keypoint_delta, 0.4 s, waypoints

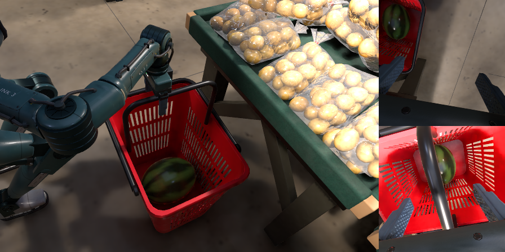R -35 618 559, 0 100 -1, -46 1 89, 92. L -189 432 831, 0 100 0, -51 0 86, 110. Camera 1271, 9 79 60, 99 -11 0

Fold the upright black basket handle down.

R500505500497500505502500494 L500500500
